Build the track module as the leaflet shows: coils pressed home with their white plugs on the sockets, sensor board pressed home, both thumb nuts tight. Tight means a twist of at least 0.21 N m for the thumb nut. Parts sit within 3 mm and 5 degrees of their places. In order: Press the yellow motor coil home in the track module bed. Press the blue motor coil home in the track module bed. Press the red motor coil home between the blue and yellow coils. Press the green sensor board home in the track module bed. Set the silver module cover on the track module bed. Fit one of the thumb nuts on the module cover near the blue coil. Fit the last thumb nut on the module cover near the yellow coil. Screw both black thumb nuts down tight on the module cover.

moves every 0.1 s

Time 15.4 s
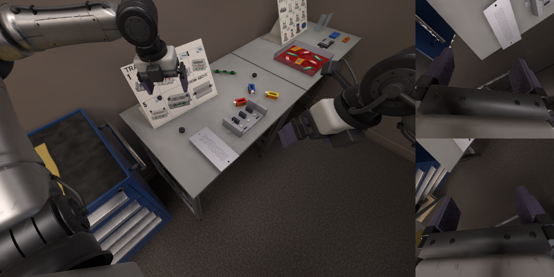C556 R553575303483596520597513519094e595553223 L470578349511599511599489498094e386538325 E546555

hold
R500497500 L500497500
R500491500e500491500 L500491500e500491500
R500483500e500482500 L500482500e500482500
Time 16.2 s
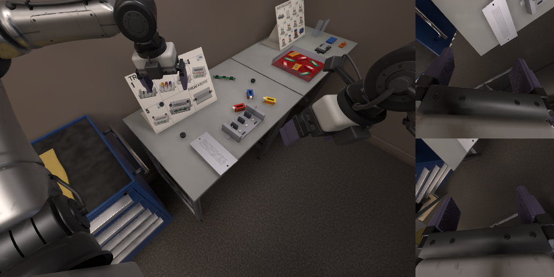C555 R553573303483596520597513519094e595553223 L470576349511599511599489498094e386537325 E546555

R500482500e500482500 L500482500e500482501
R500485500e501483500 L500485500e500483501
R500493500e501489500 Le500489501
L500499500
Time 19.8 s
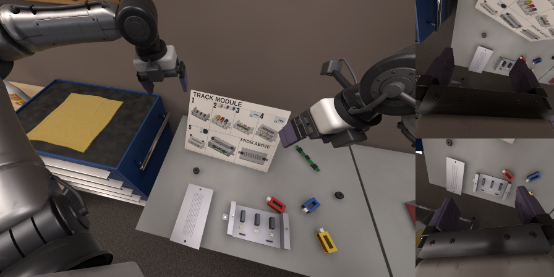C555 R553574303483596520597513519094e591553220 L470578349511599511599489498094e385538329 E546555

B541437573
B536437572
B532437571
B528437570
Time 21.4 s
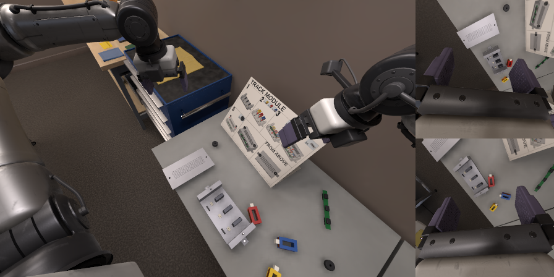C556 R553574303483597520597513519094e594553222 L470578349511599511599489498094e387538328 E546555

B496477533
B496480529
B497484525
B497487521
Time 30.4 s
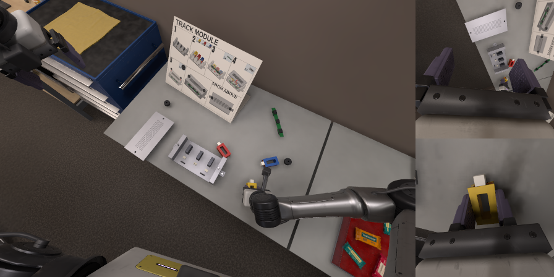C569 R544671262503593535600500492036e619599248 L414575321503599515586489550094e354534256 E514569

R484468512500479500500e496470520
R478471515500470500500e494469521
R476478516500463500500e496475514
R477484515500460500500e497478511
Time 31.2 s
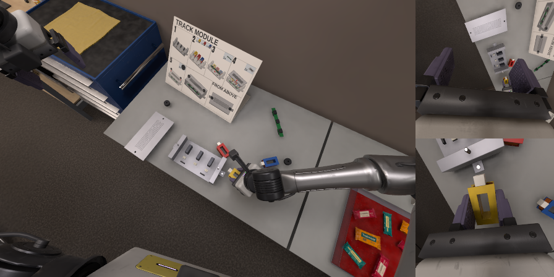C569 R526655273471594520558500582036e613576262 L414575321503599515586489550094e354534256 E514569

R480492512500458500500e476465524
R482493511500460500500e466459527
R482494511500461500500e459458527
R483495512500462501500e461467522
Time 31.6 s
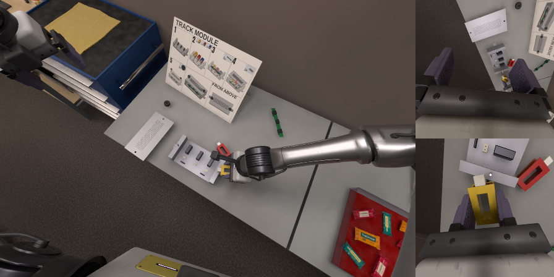C569 R518653278465594500501500600036e599560273 L414575321503599515586489550094e354534256 E514569

R483496511500464500500e477494513
R483497511500464500500e492523506
R481500512500461500500e488530508
R479504514500461501500e477523512
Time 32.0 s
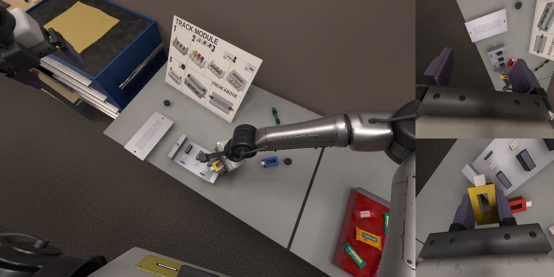C569 R510651283470593481448501585036e591564277 L414574321503599515586490550094e354533256 E514569

R478512516500463501500
R482520513500470500500
R489523508501480500500
R495521505501488500500
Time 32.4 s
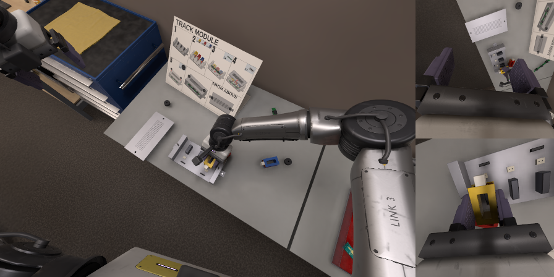C569 R503658289480593470416500555036e579574282 L414574321503599515586490551094e355534256 E514569

R499515502
R500508501
R500504500
hold
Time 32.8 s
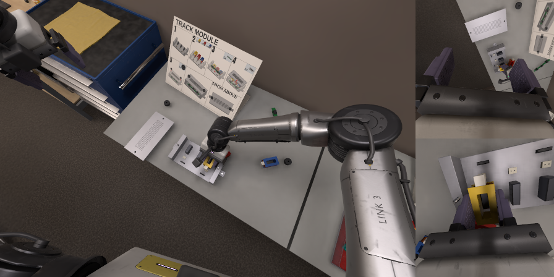C569 R502663289482593469414500551036e577577282 L414574321503599515586489550094e354534256 E514569

hold
hold
R501500500500499500500
R502501500
R502502501
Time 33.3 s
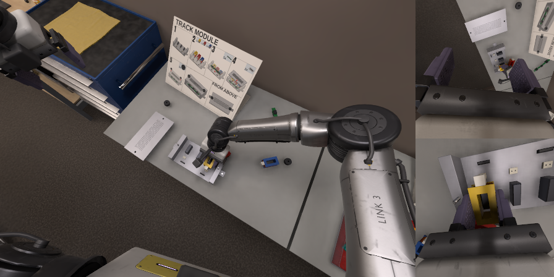C569 R502663289482593469414500550036e577578282 L414574321504599515586489550094e354534256 E514569

R501504501
R500505500
R500505499
R500505500
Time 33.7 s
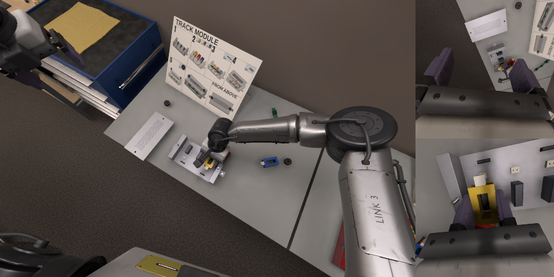C569 R503665289482593469414500550036e577579282 L414574321504599515586489550094e354534256 E514569

R500505500
R500505501
R500505501
R500505500
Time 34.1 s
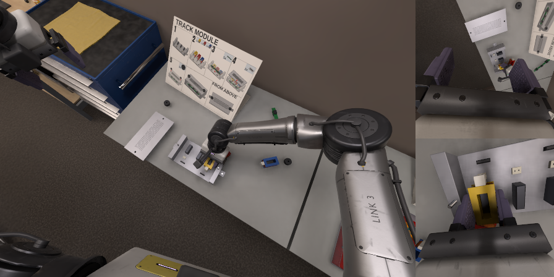C569 R503668289482593469414500550036e577581282 L414574321504599515586489550094e354534256 E514569

R500505500
R500505500
R500505500
R500505500
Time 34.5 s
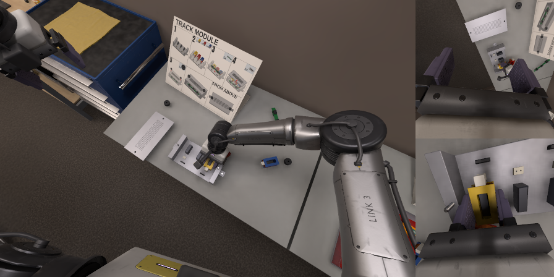C569 R503670289482593469414500550036e576582282 L414574321504599515586489550094e354534256 E514569

R500505501
R500505501
R501505500
R500506500
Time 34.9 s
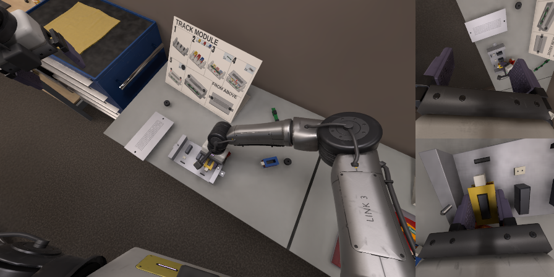C569 R503672289482593469414500550036e576584282 L414575321504599515586489550094e354534256 E514569

R501508500
R501511500
R499500500
R500500500
hold
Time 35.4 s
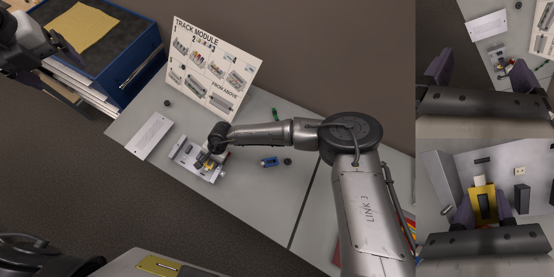C569 R503672289482593469414500550036e576584282 L414575321504599515586489550094e354534256 E514569

hold
hold
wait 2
R500498501
R500497501
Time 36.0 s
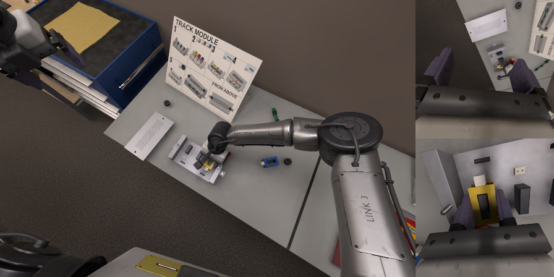C569 R503671289482593469414500550036e576584282 L414574321504599515586489550094e354534256 E514569

hold
hold
hold
R500500500500499500510
R500500500500499500505
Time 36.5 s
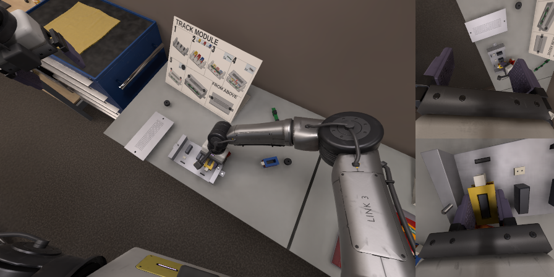C569 R503671289482593469413500550036e576584282 L414574321504599515586489550094e354534256 E514569

hold
hold
hold
hold
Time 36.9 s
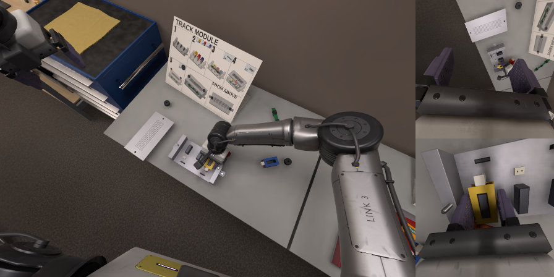C569 R503671289482593469413500550041e576584282 L414574321504599515586489550094e354534256 E514569

R500496499
R499490498
R497487495
R494487489
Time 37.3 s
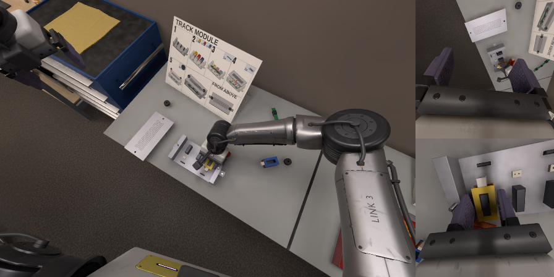C569 R502667288482593469413500550041e576581282 L414574321504599515586489550094e354534256 E514569

R494491489500500500478
hold
R499499499
R500500500
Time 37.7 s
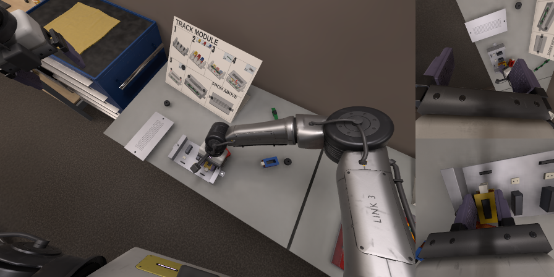C569 R500665285482593469413500549028e576579282 L414574321504599515586489550094e354534256 E514569

hold
hold
hold
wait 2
R500501500500501500500
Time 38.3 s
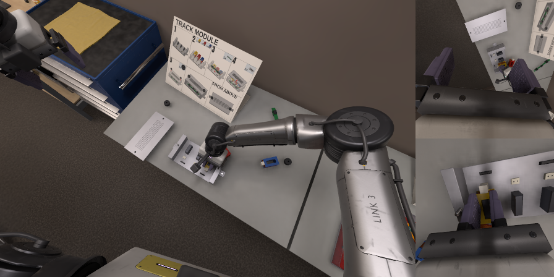C569 R500665285482593469413500549019e576579282 L414574321504599515586489550094e354534256 E514569

R500502500
R500503499
R500504499
R500505500
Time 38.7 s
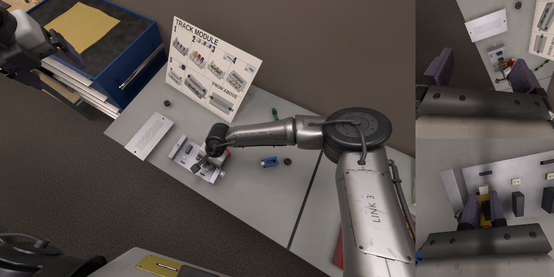C569 R500666285482593469414500550019e576580282 L414574321504599515586489550094e354534256 E514569

R500505500
R500507500
R500510500
R500512500
R499500500
hold
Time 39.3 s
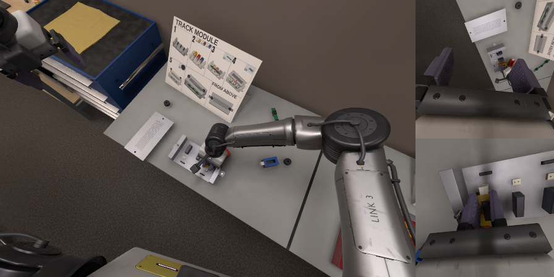C569 R500666285483594469414500550019e576580282 L414575321504599515586489550094e354534256 E514569

hold
hold
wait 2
R501500500
R501499500
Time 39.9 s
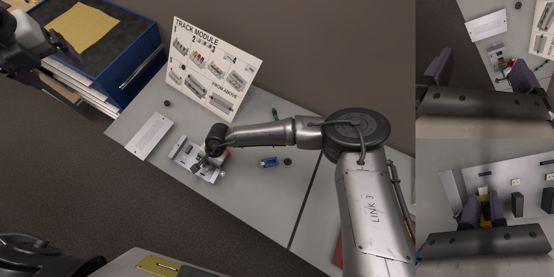C569 R500666285482593469414500550019e576580282 L414574321503599515586489550094e354534256 E514569

R501497500500500500522
hold
hold
hold
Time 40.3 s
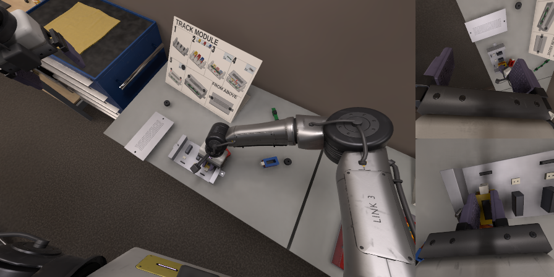C569 R500666285482593469414500550026e576580282 L414574321504599515586489550094e354534256 E514569

hold
hold
R500501500
R500506500
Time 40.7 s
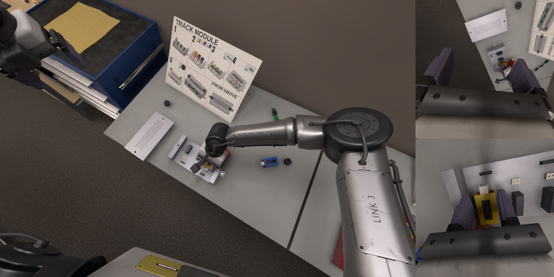C569 R500666285482593469414500550041e576580282 L414574321504599515586489550094e354534256 E514569

R500511500
R500510500
R500508500501500500486
hold
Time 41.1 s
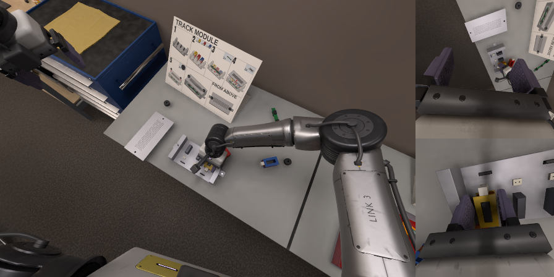C569 R500668285483594469414501550041e575582282 L414575321504599515586489550094e354534256 E514569

hold
hold
R500507499500500502500
hold
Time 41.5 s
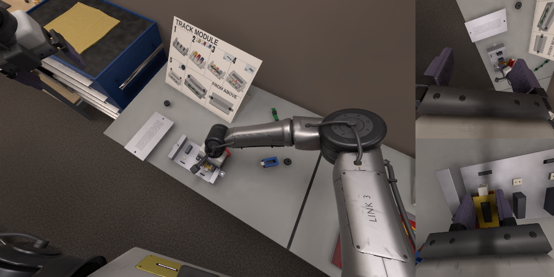C569 R500668285483594470414501550035e575581282 L414575321504599515586489550094e354534256 E514569

hold
R500506499
R500505499
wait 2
R500498499
R500491499
R500486500
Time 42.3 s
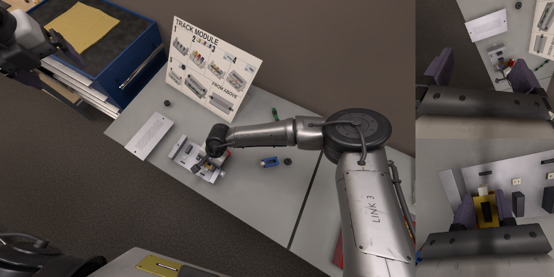C569 R500666285482594470414500551035e576581282 L414574321504599515586489550094e354534256 E514569

R500486500
R499491500
hold
R500499500
hold
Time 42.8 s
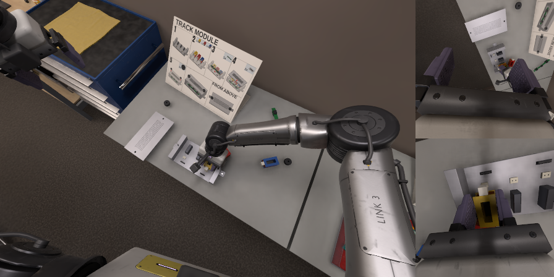C569 R500663285482594470414500550035e577578282 L414574321504599515586489550094e354534256 E514569

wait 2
R500500501
R501501502499500501500
R501503502
R501505502
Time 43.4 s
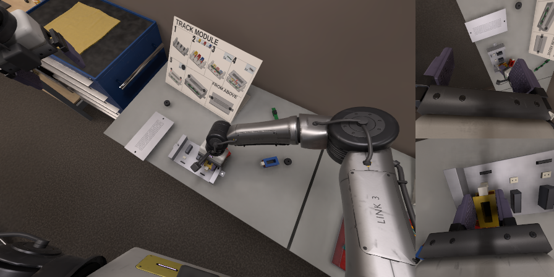C569 R501663286481593469414499550035e578579282 L414574321504599515586489550094e354534256 E514569

R501505502500500500500
R501505502
R501505502
R501506502
